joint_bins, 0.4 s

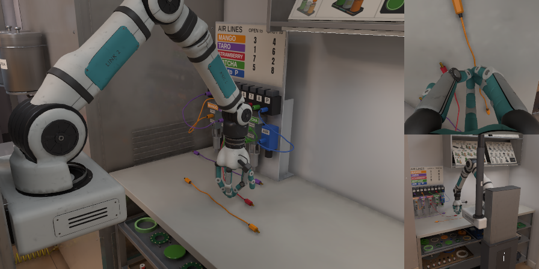R joints -6 41 102 1 40 -102, 577 61 67, -6 0 -100, -31 95 2, 1, tips 0 -8 147, 12 -4 148, 6 7 146, -7 5 146, -86 -28 147. Torso joints 764. Base. Camera -85 -710 594, 55 77 -32, 81 -58 0

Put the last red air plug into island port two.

129 134 116 128 132 67 45 128 117 118 214 101 117 137 140 121 119 140 122 109 122 116 128 128 128 128
